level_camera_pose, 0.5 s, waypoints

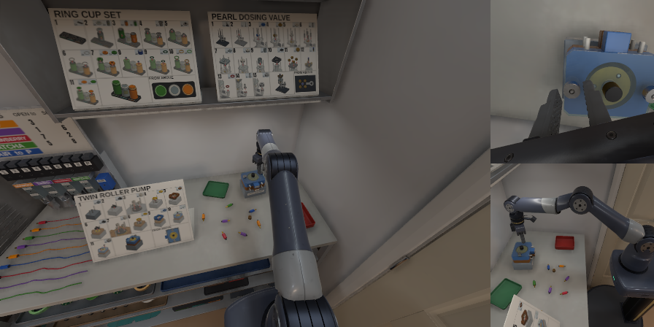R 96 624 721, 1 100 -1, -79 0 -61, 29. Base. Camera 774, 0 62 78, 100 0 0
R524656430501600499421500439029 B500500500

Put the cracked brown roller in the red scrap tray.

R518652412500600499491499400029
